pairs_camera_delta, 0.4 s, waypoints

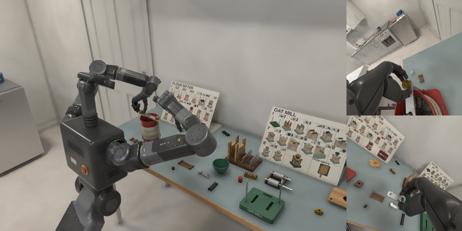R 49 65 1420, 6 89 45, 73 -35 59, 15, tips 16 32 124, 24 63 125, 7 62 125, -10 43 56, -22 42 51. L -195 -31 1723, 4 88 48, 90 17 -39, 27, tips 15 -26 124, 24 -68 125, 7 -68 125, -10 -40 66, -22 -39 60. Base. Camera 991, -6 -89 -46

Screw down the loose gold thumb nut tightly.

R: position x=-1 y=-1 z=+0 rotation rx=-0.1 ry=+0.4 rz=+0.4 grip=-15 thumb thumb_x=+0 thumb_y=+11 thumb_z=-3 index index_x=-1 index_y=-6 index_z=-2 middle middle_x=-1 middle_y=-4 middle_z=-1 ring ring_x=+0 ring_y=+0 ring_z=+0 little little_x=+0 little_y=+0 little_z=+0 | L: position x=+0 y=-1 z=+1 rotation rx=+0.0 ry=+0.9 rz=+0.3 grip=-10 thumb thumb_x=+0 thumb_y=-2 thumb_z=+0 index index_x=+0 index_y=+6 index_z=+0 middle middle_x=+0 middle_y=+4 middle_z=+0 ring ring_x=+0 ring_y=+1 ring_z=-1 little little_x=+0 little_y=+0 little_z=-1 | base forward=+0 left=+0 turn_left=+0.0
